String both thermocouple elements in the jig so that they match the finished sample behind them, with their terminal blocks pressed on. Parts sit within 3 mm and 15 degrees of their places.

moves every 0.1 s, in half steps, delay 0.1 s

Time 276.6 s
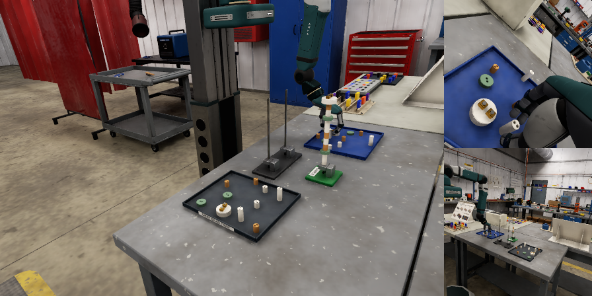C525 R598610516500600500574500433021t515528624i521564626m504564626e578469529

Rt500504500i500493500m500494500
Rt500504500i500493500m500494500
Rt500504500i500493499m500494499
Rt499500500i500498499m500494499
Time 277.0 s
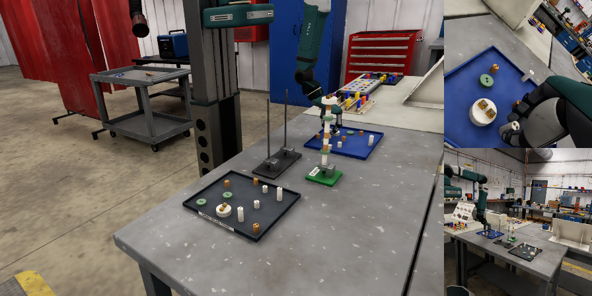C525 R598610516500600500574500433009t515533625i521557626m504557626e578469529

Rt500502499i500497499m500499499
Rt500507498i500495498
Rt501509498
Rt501506499i500496499m500499500
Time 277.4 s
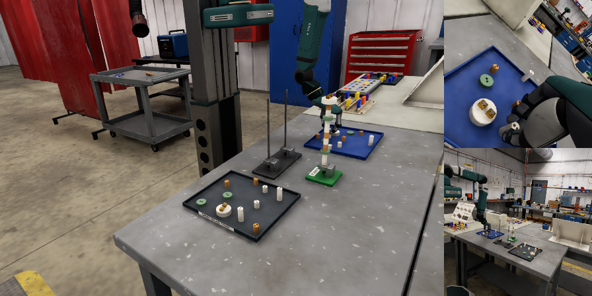C525 R598610516500600500574500433007t515533624i521555625m504556625e578469529

hold
Ri499496499m500497499
hold
hold
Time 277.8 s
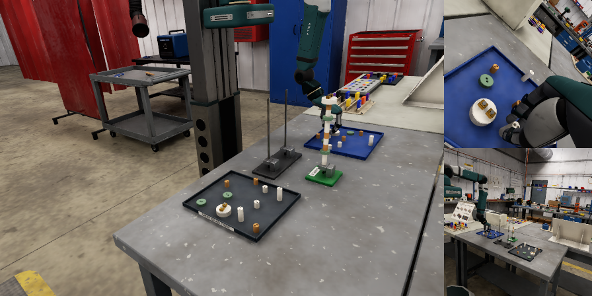C525 R598610516500600500574500433007t515533625i521555626m504555625e578469529

R500488500t501506498m500498499
R500472500
R500456500
R500446503500498500500
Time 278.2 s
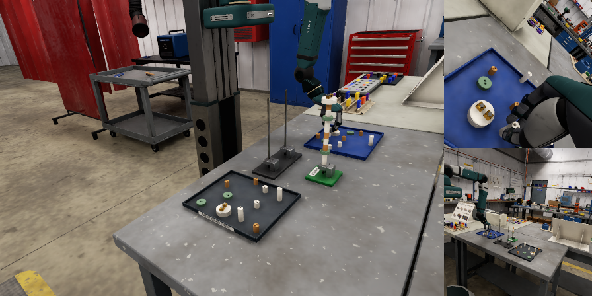C525 R598606516500600500574500433006t515534624i521555626m504555625e578464529

R499438504
R497432503500500500500i500495498
R496430504
R493432507t501507498
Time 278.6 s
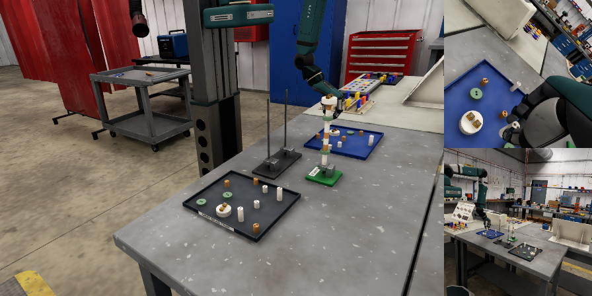C525 R597592516500600500574500433006t515534624i521554626m504555625e577450530

R493434507
R493434504
R493432504
R493430504
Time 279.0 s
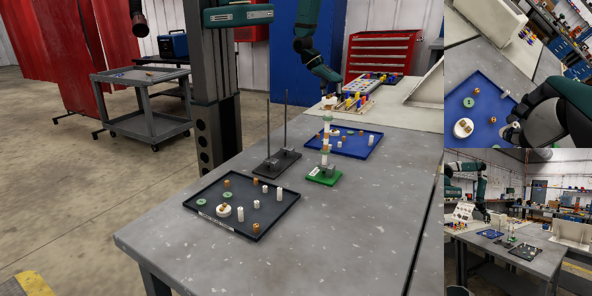C525 R596577518500600500574499433006t515534624i522554625m504555625e574435532

R494432506
R494432506
R494432506
R493432504
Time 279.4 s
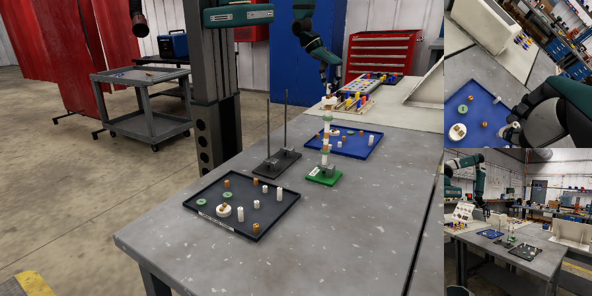C525 R595562519500600500574499433006t515534624i522554625m504555625e568420537

R493432504
R493432504
R494440506
R496450504
